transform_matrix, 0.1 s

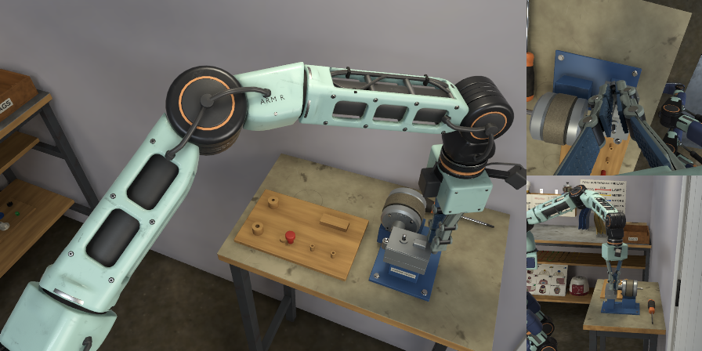R 407 -498 117, 0 -1 -100, -98 -17 0, 8. Base. Camera -95 -310 773, 69 15 -71, 14 -99 -8
matrix: 0.174 -0.985 0.004 0.407 -0.985 -0.174 -0.014 -0.498 0.015 -0.002 -1.000 0.117; gripper: 0.008
base: 0.000 0.000 0.000

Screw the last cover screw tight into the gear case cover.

matrix: -0.341 -0.940 -0.004 0.407 -0.940 0.341 -0.015 -0.498 0.015 -0.002 -1.000 0.116; gripper: 0.000
